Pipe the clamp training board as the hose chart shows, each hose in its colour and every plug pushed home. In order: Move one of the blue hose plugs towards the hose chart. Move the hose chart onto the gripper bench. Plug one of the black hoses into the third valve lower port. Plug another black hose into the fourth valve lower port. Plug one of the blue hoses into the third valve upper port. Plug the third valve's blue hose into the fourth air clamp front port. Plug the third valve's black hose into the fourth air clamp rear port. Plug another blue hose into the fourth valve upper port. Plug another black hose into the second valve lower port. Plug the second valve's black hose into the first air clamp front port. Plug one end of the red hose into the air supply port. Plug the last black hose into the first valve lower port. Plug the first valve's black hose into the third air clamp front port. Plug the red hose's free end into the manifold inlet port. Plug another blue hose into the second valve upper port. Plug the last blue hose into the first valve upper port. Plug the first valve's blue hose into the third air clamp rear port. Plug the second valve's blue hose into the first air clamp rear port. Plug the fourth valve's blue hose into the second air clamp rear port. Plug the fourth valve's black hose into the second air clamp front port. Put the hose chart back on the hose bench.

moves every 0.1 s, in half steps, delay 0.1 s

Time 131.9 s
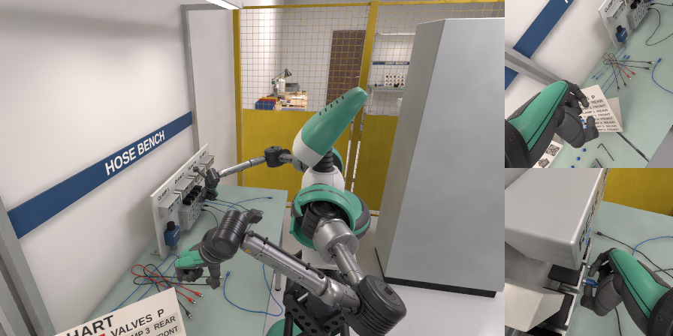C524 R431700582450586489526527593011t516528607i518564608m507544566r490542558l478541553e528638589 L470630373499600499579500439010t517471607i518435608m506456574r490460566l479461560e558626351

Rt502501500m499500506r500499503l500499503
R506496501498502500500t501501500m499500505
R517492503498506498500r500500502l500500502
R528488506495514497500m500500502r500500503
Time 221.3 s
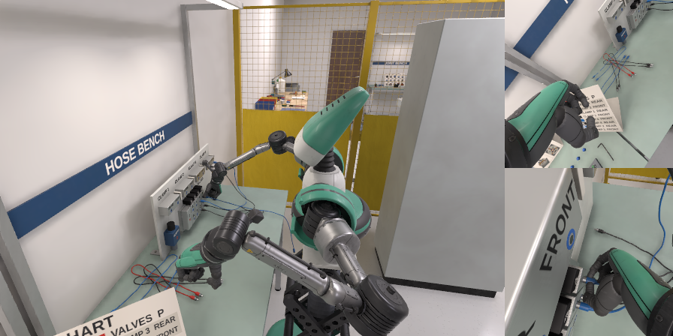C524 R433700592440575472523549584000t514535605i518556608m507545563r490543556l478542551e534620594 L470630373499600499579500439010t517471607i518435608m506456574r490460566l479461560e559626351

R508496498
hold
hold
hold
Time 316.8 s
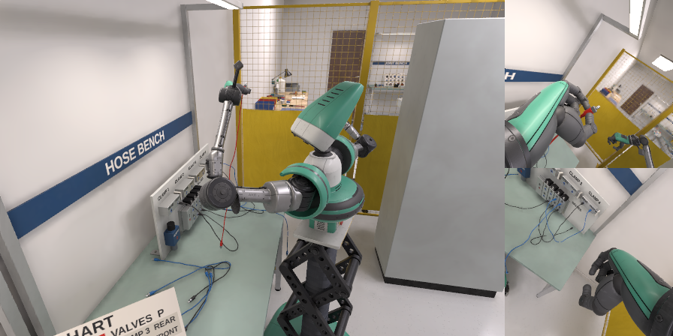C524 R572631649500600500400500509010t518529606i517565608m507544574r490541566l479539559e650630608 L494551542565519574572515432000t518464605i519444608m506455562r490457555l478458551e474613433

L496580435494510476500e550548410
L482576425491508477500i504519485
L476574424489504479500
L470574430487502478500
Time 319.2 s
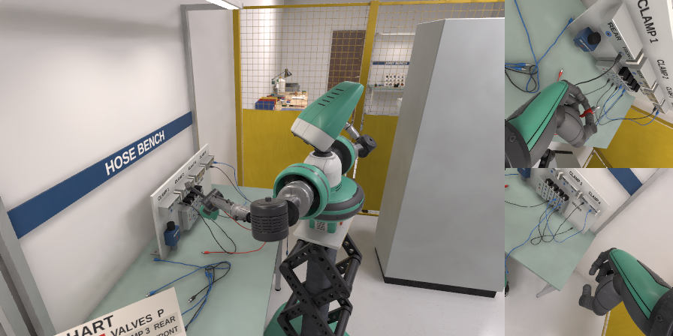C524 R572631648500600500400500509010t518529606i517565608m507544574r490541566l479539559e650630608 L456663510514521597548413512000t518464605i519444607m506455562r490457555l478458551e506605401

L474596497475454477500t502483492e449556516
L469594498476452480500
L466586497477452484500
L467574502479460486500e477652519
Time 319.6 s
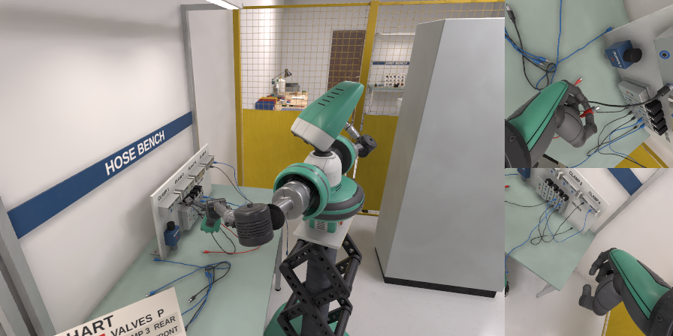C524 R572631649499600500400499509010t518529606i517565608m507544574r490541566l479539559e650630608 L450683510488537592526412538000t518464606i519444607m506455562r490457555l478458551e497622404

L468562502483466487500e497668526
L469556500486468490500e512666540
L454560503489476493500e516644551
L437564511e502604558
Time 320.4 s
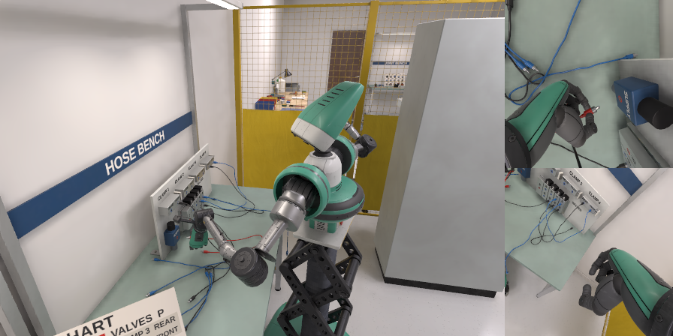C524 R572631648500600500400500509010t518529606i517565608m507544574r490541566l479539559e650630608 L428706512470549581507416554000t518464606i519444608m506455562r490457555l478458551e495664421

L476502506
hold
hold
hold
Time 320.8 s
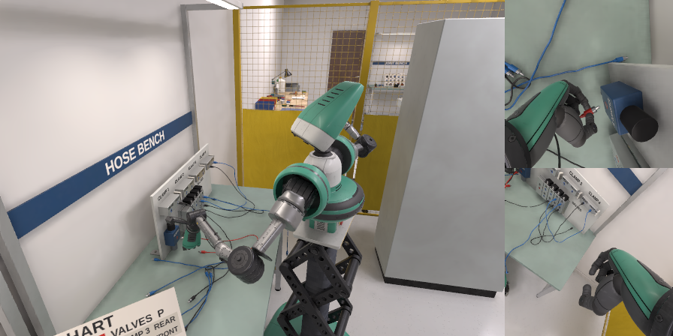C524 R572631648500600500400500509010t518529606i517565608m507544574r490541566l479539559e650630608 L424707513470549581507416554000t518464606i519444608m506455562r490457555l478458551e494665424

hold
L495500503
L493500504
L493500504
L493500504
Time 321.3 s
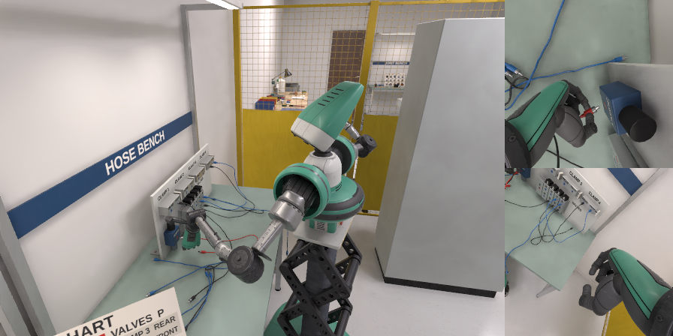C524 R572631648500600500400500509010t518529606i517565608m507544574r490541566l479539559e650630608 L423707513470550581507416554000t518464606i519444608m506455562r490457555l478458551e493665425

hold
hold
hold
L497500497
L494500499500500498500
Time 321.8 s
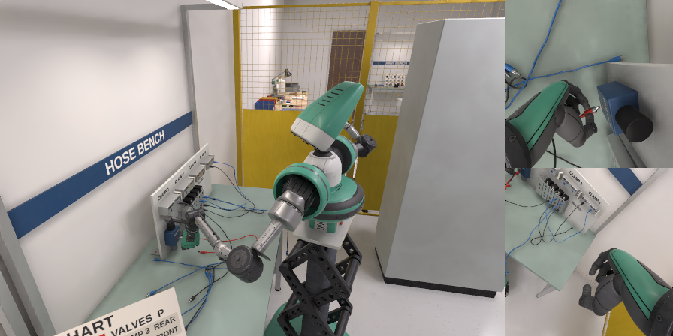C524 R572631648500600500400500509010t518529606i517565608m507544574r490541566l479539559e650630608 L422707514470549581507416554000t518464606i519444608m506455562r490457555l478458551e493665425

L494500499
L496500501
L494500500
L493500502
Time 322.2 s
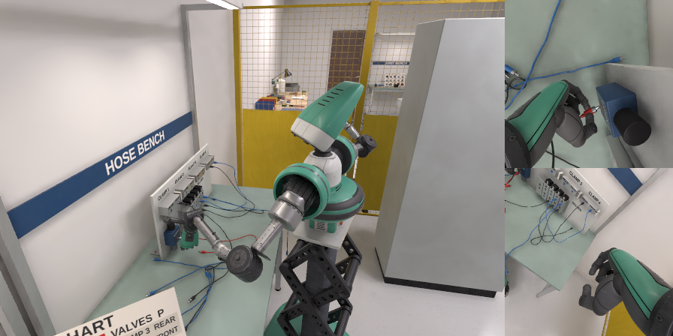C524 R572631648500600500400500509010t518529606i517565608m507544574r490541566l479539559e650630608 L421707514470550582506416553000t518464606i519444608m506455562r490457555l478458551e492665426

L494498499
L496498493
L496496491
L494496492
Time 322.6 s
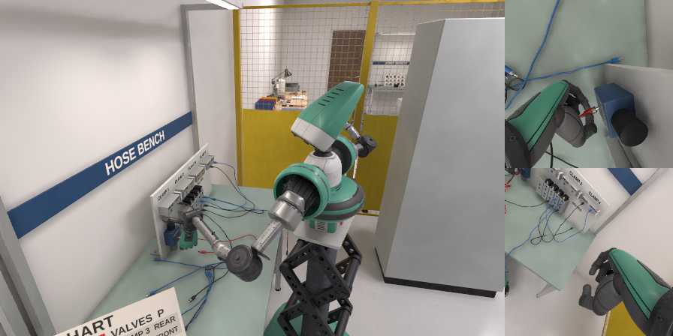C524 R572631649499600500400499509010t518529606i517565608m507544574r490541566l479539559e650630608 L420707513470550582506416553000t518465606i519444608m506455562r490457555l478458551e492665426

L494496492
L494494492
L492494490
L492494492t504482490
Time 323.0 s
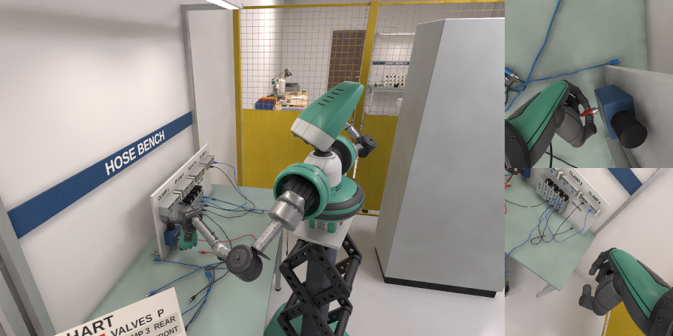C524 R572631649499600500400499509010t518529606i517565608m507544574r490541566l479539559e650630608 L420707513471550582506416554000t517465606i519444608m506455562r490457555l478458551e492665426

hold
hold
hold
hold
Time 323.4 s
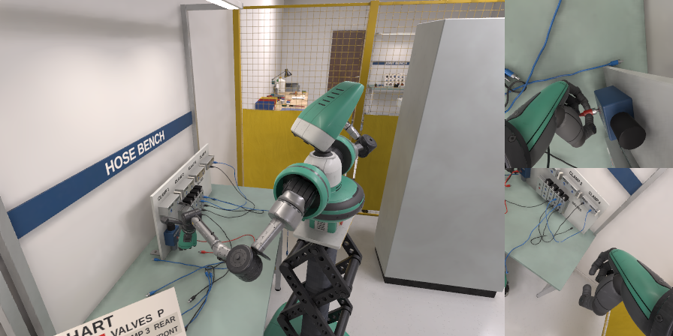C524 R572631649499600500400499509010t518529606i517565608m507544574r490541566l479539559e650630608 L419707512471550582506416554000t516465607i519444608m506455562r490457555l478458551e492665425

L495494497
L492492498
L490492499
L490494499
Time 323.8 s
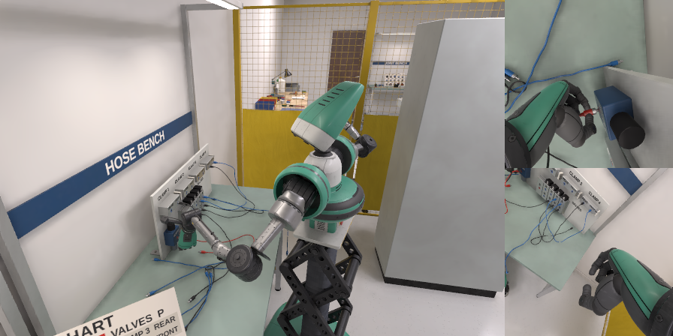C524 R572631649499600500400499509010t518529606i517565608m507544574r490541566l479539559e650630608 L419706512470550582506416554000t517465607i519444607m506455562r490457555l478458551e492665426

L487496501
L484496500
L481496501
L479498501
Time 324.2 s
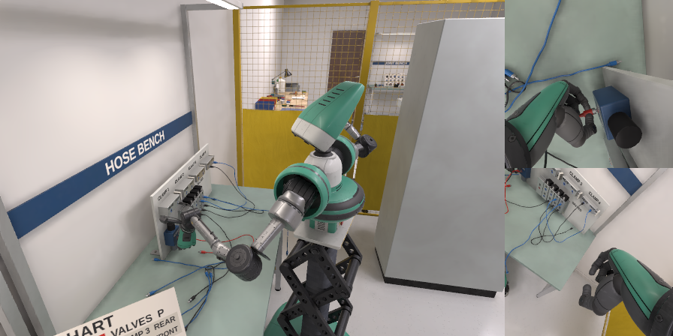C524 R572631648499600500400499509010t518529606i517565608m507544574r490541566l479539559e650630608 L418706512471550582506416554000t517465606i519444607m506455562r490457555l478458551e492665427

L477498500
L479496501
hold
hold
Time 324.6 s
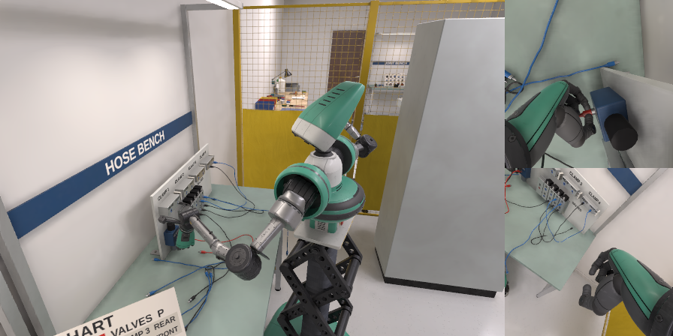C524 R572631648499600500400499509010t518529606i517565608m507544574r490541566l479539559e650630608 L417706512471550582506416554000t516465606i519444608m506455562r490457555l478458551e491665428

L488496499t504481488i504518488
L494496499
L499496498
L503496497
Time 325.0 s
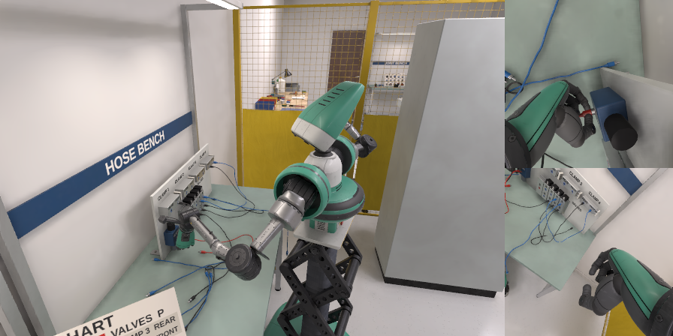C524 R572631649499600500400499509010t518529606i517565608m507544574r490541566l479539559e650630608 L417706512470550581506416554000t515464606i518444608m506455562r490457555l478458551e491665427

L505496497
hold
hold
hold
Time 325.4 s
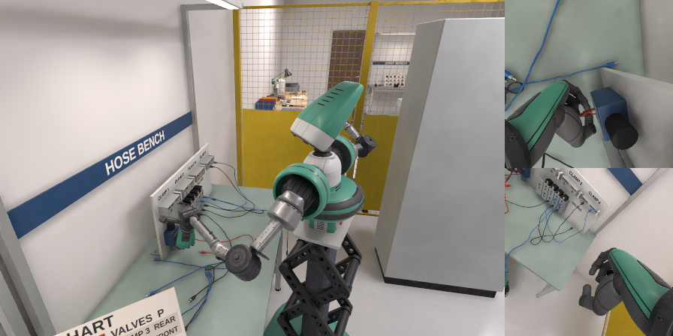C524 R571631649500600500400500509010t518529606i517565608m507544574r490541566l479539559e650630608 L417706512470550582506416554000t516464606i518444608m506455562r490457555l478458551e492665426

Lt502490495i502510494
Lt500500499i500501500
Lt500501500i500499500
Lt500502500i500498500
Lt500502500i500498499
Lt500503501i500498499
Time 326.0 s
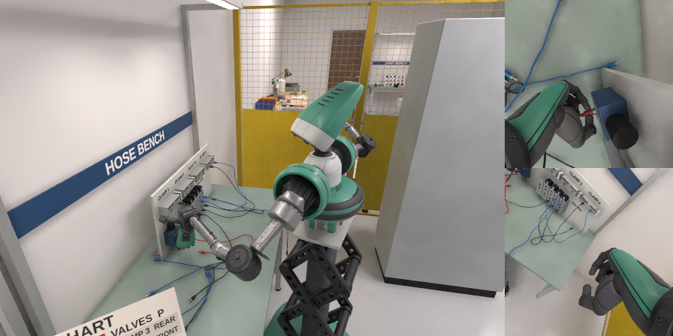C524 R572631648500600500400500509010t518529606i517565608m507544574r490541566l479539559e650630608 L418706512470549582506416553003t516467607i518441609m506455562r490457555l478458551e492665426

L500500500t500506500i499493499m500501504r500502504l501502502
Lt501504500m500501506l500501503
Li499496500m500499507r500502507l501502506
Li500499500m500500506r500500504l500501504
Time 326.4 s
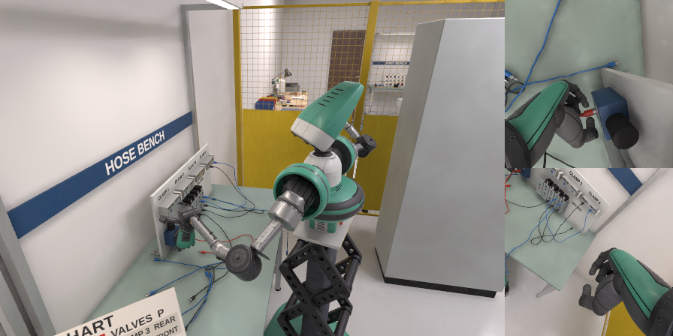C524 R572631648500600500400500509010t518529606i517565608m507544574r490541566l479539559e650630608 L418706512470550582506416553011t517471607i517435608m506456568r490459560l478460554e492665426

L508496494m500500505r500500504
L522490485m500501504r500500502l500500502
L533482477498508501500r500500502
L533476475493518504500r500500502e506464460
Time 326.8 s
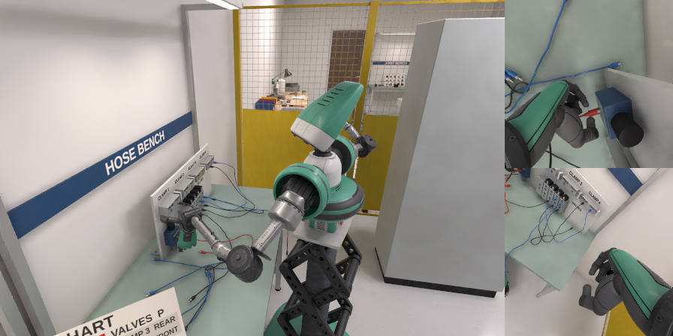C524 R572631649500600500400500509010t518529606i517565608m507544574r490541566l479539559e650630608 L422704509471550582507416554011t517472607i518435608m506457574r490459564l478461558e493663422

L531470475488532507500l501500501
L529466474482544508500r500501501
L527464474479552509500r500501501l500500501
L523462473477556509500
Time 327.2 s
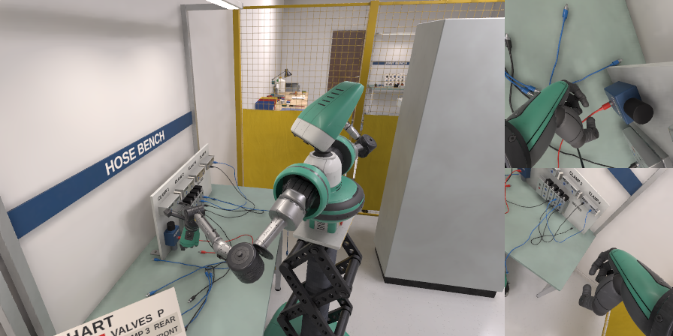C524 R572631648500600500400500509010t518529606i517565608m507544574r490541566l479539559e650630608 L428698504491558581528424558011t517472607i518435608m506457574r490460566l479461559e493653415

L523460475478556507500
L521458474480556507500
L519456476482556508500
L517456475482558506500
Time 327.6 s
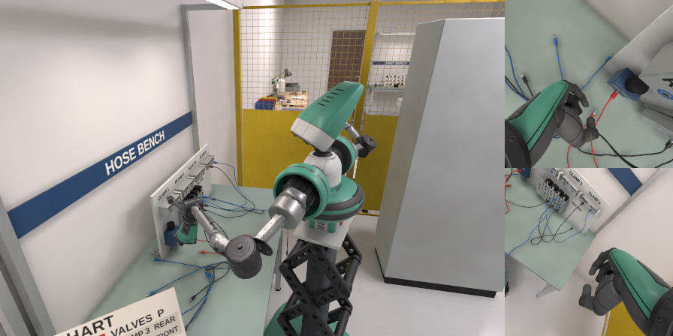C524 R572631648500600500400500509010t518529606i517565608m507544574r490541566l479539559e650630608 L433690498517570569554434552011t517472607i518435608m506457574r490460566l478461559e492645412

L516456477480558505500
L516458477481556503500
L516458479483556504500
L514458479483558502500
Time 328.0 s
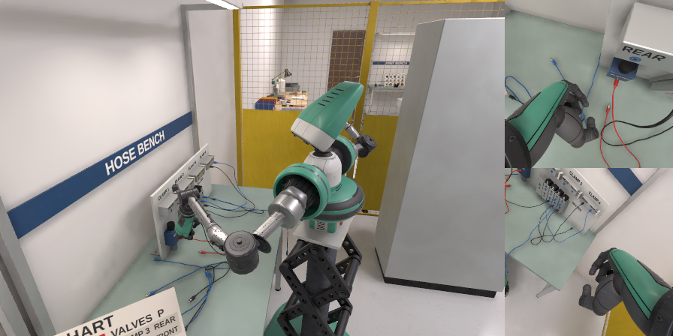C524 R572631648500600500400500509010t518529606i517565608m507544574r490541566l479539559e650630608 L437681493539579548574442535011t517472607i518435608m506457574r490460566l478461559e491641412

L514458479483558502500
L511458480485558500500
L511460480485558500500
L512462478486560498500
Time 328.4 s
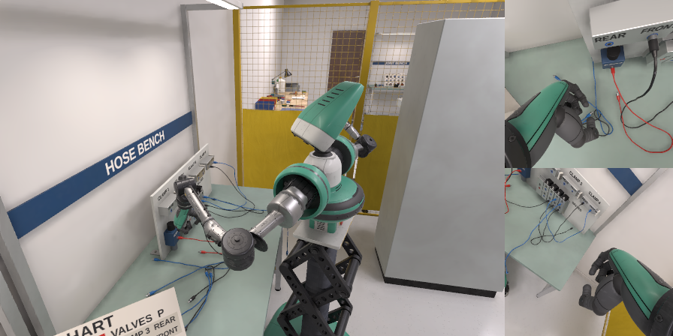C524 R572631648500600500400500509010t518529606i517565608m507544574r490541566l479539559e650630608 L440673488552583520584446508011t517472607i518435608m506457574r490460566l478461559e488641415

L512466478486560498500
L511466480486558497500e484488514
L511468480488558497500e485480511
L510472478489558495500e488476507
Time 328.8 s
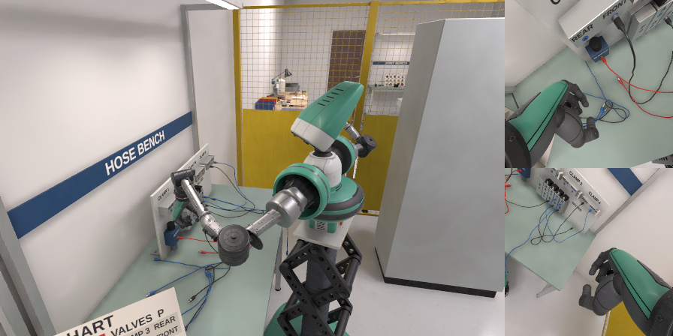C524 R572631648500600500400500509010t518529606i517565608m507544574r490541566l479539559e650630608 L443666483555583489580444479011t517471607i518435608m506457574r490460566l478461559e484639417

L510480478489558493500e491478504
L510480478489558493500e490476506
L510484478490558491500e493484504
L510486478492558492500e492484506
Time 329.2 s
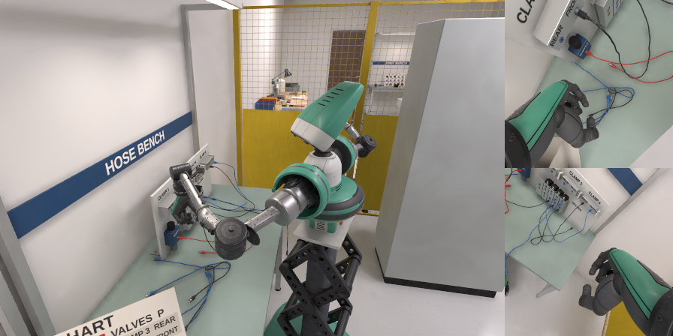C524 R572631648500600500400500509010t518529606i517565608m507544574r490541566l479539559e650630608 L445662477549578461563438453011t517471607i518435608m506457574r490460566l478461559e483634418

L509492480492558490500e495486503
L509492480492560490500e495484503
L507496479493558488500e498486500
L508500477495558486500e498490501
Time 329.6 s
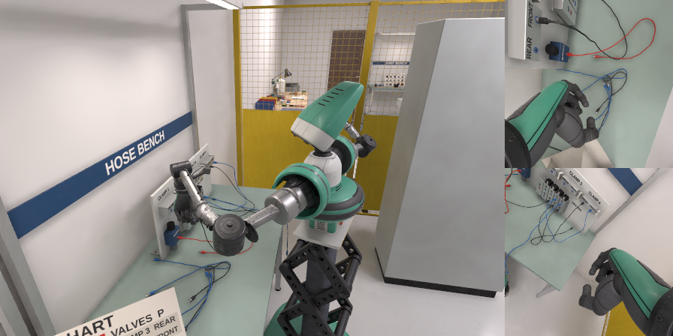C524 R572631648500600500400500509010t518529606i517565608m507544574r490541566l479539559e650630608 L446660472534572440534431436011t517471607i518435608m506457574r490460566l478461559e482631419

L506504477496558484500e500492498
L506506477496558484500e504488493
L504510476496556484500e504484493
L504514476498556483500e503490495
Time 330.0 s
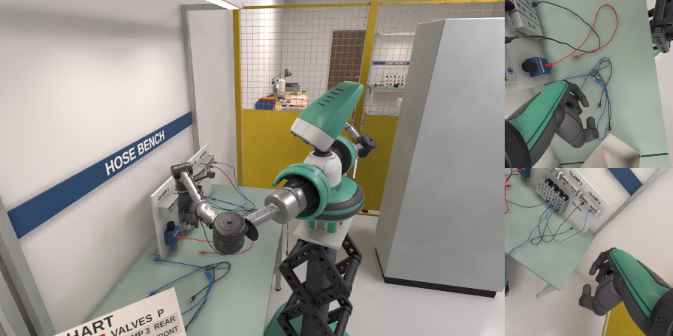C524 R572631648500600500400500509010t518529606i517565608m507544574r490541566l479539559e650630608 L447661467514568428499427432011t517471607i518435608m506457574r490460566l478461559e482629418

L504518476499556481500e506494491
L506522477499556481500e506494491
L503524478501556480500e506498493
L503528478502556478500e506500493
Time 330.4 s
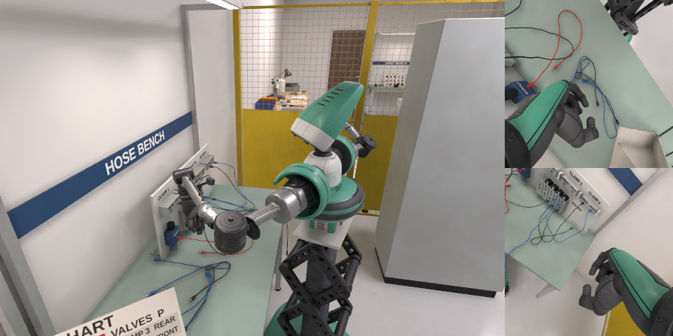C524 R572631648500600500400500509010t518529606i517565608m507544574r490541566l479539559e650630608 L447666462493567426463429440011t517471607i518435608m506457574r490460566l478461559e483628416

L503532478502556478500
L503534480502554478500
L501536480502554476500
L501538480504554474500
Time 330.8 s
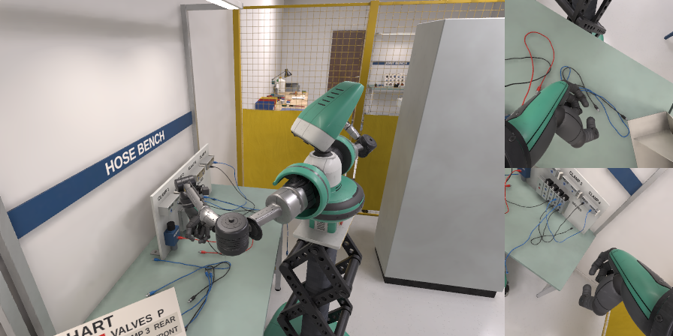C524 R572631648500600500400500509010t518529606i517565608m507544574r490541566l479539559e650630608 L447673458476570433432439460011t517471607i518435608m506457574r490460566l478461559e485629415

L501542480505552472500
L501544480505552472500
L499546481505552470500
L499548481507552471500
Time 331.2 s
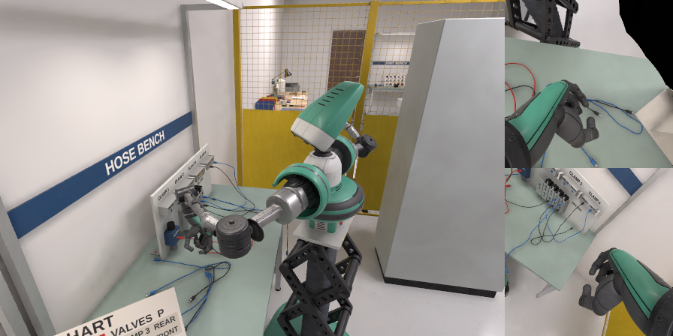C524 R572631648499600500400500509010t518529606i517565608m507544574r490541566l479539559e650630608 L447682455468578446411455488011t517471607i518435608m506457574r490460566l478461559e486630414

L498550483510550469500
L498552483510550469500
L496552484510550468500
L496552483510548468500
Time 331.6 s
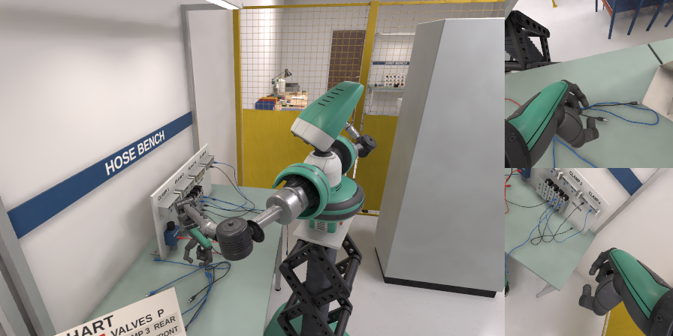C524 R572631648499600500400499509010t518529606i517565608m507544574r490541566l479539559e650630608 L447693451470588463405476519011t517471607i518435608m506457574r490460566l478461559e486632414

L496552484513548466500
L495554488513548466500
L494560490512542468500
L495570488511536474500
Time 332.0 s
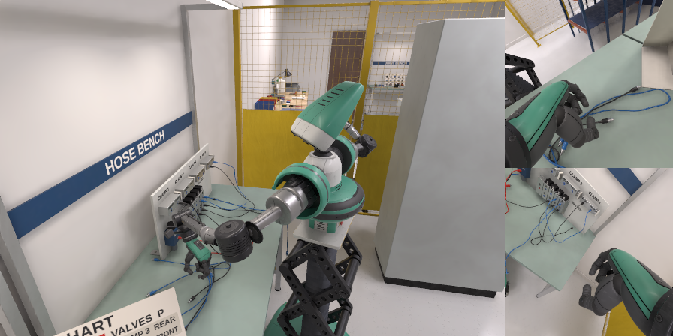C524 R572631648499600500400499509010t518529606i517565608m507544574r490541566l479539559e650630608 L446705449483596479412495548011t517471607i518435608m506457574r490460566l478461559e485635416

L496570491509524482500
L498560493504512491500
L499538498e493506511
L500516500
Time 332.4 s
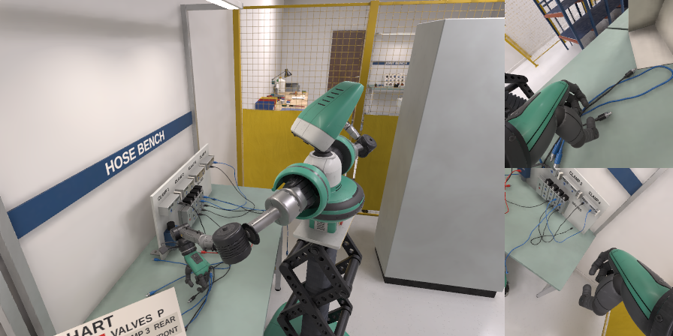C524 R572631648500600500400500509010t518529606i517565608m507544574r490541566l479539559e650630608 L446717448490598484418501557011t517471607i518435608m506457574r490460566l478461559e483639419

hold
hold
hold
L495512497500502500500t500499499i500501499
L489522493t501495498i501505498m500500499r500500498l501500499
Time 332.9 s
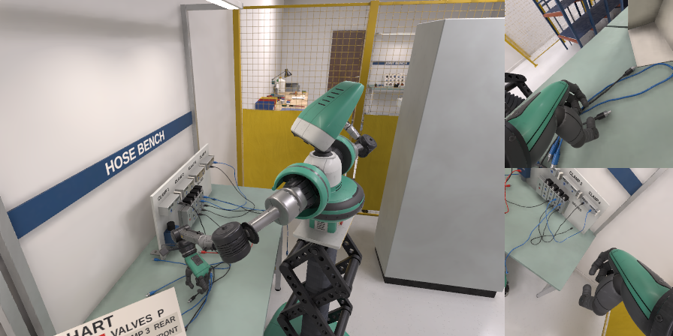C524 R572631648500600500400500509010t518529606i517565608m507544574r490541566l479539559e650630608 L445717448489598484418500557011t517471607i518435608m506457574r490460566l478461559e483639419

L486528488500504502500t500498499i500502499m500500501r500500499l501500500
L488528489500504502500t501495499i501504499m500500499r500500498l500500499
L494528492t500501501i500499501m500500501r500500501l500500501
L499524498t500499500i500502500m499500500l500501500
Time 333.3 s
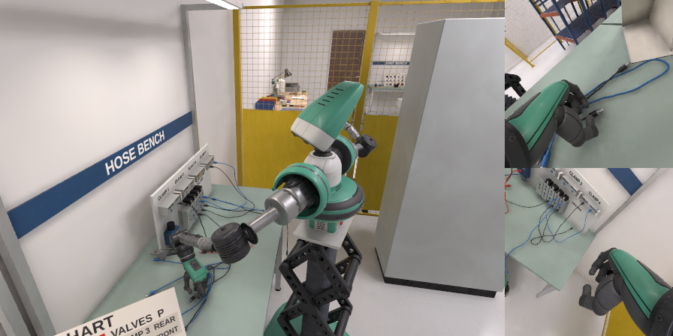C524 R572631648500600500400500509010t518529606i517565608m507544574r490541566l479539559e650630608 L443723446488598484419500559005t518467605i518438606m506457573r490460565l479461559e482641421

L500518498t499502501i499499501m500500501l500500501
L502510500
L502504500t500501501
hold
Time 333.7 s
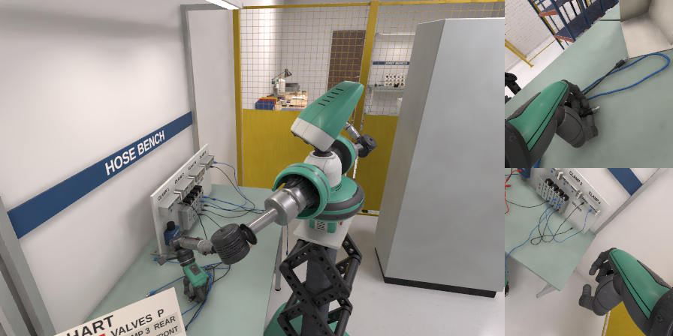C524 R572631648500600500400500509010t518529606i517565608m507544574r490541566l479539559e650630608 L443726446488598484419500559006t517469606i518438607m506457574r490460566l479461560e482642422

hold
Lt500495500i500504501
hold
Li501505500
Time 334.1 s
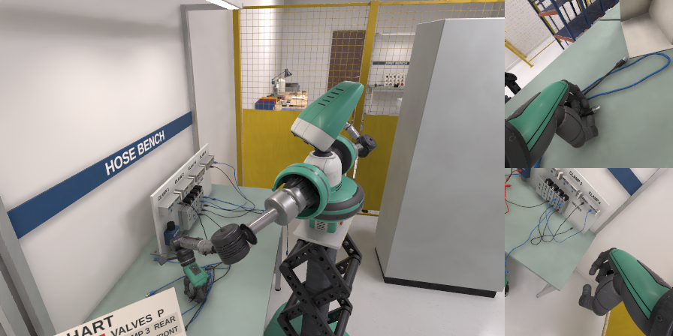C524 R572631648500600500400500509010t518529606i517565608m507544574r490541566l479539559e650630608 L443726446488598484419500559004t517466607i518439608m507457574r490460566l478461560e482642421

Lt500501500
L498502500t501495496i502508495m500500499r500500499l500500499
Lt502486492i503515491m500500497r500500497l501500497
L498496500t503480487i504519487
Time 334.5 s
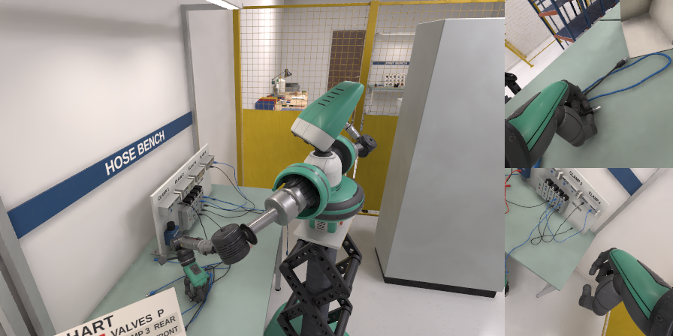C524 R572631648499600500400499509010t518529606i517565608m507544574r490541566l479539559e650630608 L443726446488598484419500559000t518465606i519442607m507457574r490460565l478461559e482642422

L500488500i504518489m500500497r500500497l501499497
L500474500t502481489m500500497r500500497l501500498
L500458500m500500497r500500497l500500498
L500442500m500500497r500500497l500500498
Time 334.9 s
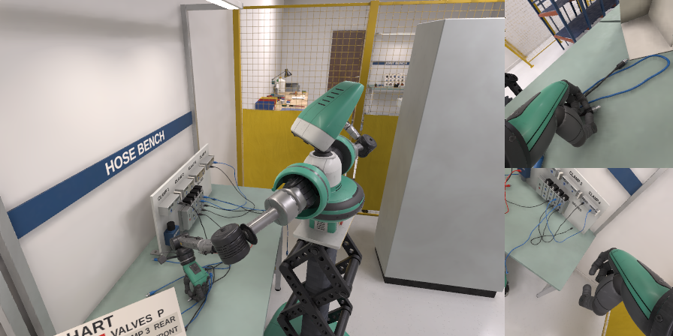C524 R572631648500600500400500509010t518529606i517565608m507544574r490541566l479539559e650630608 L443723446488598484419500559000t518464605i519443607m507457570r490460561l479460556e483640420

L500432500i504518488m500500497r500500497l500500498
L500444498
L498470500m500500497r500499498l500499498
hold
